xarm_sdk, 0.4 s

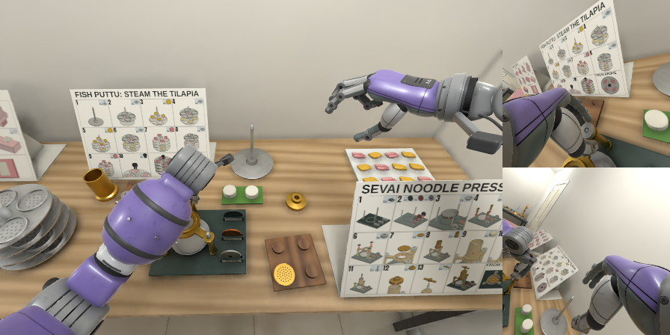R 449 -183 362, 32 38 -87, 56 66 50, 60, tips 15 10 124, 24 85 125, 7 85 125, -10 40 66. L 447 166 126, 0 -1 -100, -70 -71 1, 34, tips 16 -22 125, 23 -71 126, 6 -72 126, -10 -40 66. Base. Head 0 48. Camera 97 0 621, 67 0 -74, 0 -100 0
right.set_servo_cartesian([449.1, -183.3, 362.1, 150.0, -0.1, 139.7])
right.set_gripper_position(530)
right.move_thumb(15.1, 9.7, 124.4)
right.move_index(23.9, 84.6, 125.5)
right.move_middle(6.5, 84.6, 125.4)
right.move_ring(-10.0, 40.0, 66.0)
left.set_servo_cartesian([446.7, 166.4, 125.7, 179.4, -0.4, -44.7])
left.set_gripper_position(302)
left.move_thumb(15.5, -22.4, 124.7)
left.move_index(23.3, -71.3, 125.5)
left.move_middle(6.4, -71.6, 125.6)
left.move_ring(-9.9, -40.5, 66.2)
base.move(0.0, 0.0, 0.0)
head.move(0.0, 48.0)

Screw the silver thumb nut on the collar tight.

right.set_servo_cartesian([449.1, -183.0, 362.2, 149.9, -0.2, 139.7])
right.set_gripper_position(526)
right.move_index(23.9, 84.8, 125.5)
right.move_ring(-10.0, 40.3, 65.7)
left.set_servo_cartesian([446.1, 167.3, 126.0, 179.8, 0.0, -46.2])
left.set_gripper_position(186)
left.move_thumb(14.6, -29.6, 124.7)
left.move_index(23.4, -65.0, 125.7)
left.move_middle(6.4, -65.7, 125.6)
left.move_ring(-9.9, -40.4, 65.6)
base.move(0.1, -0.1, 0.0)
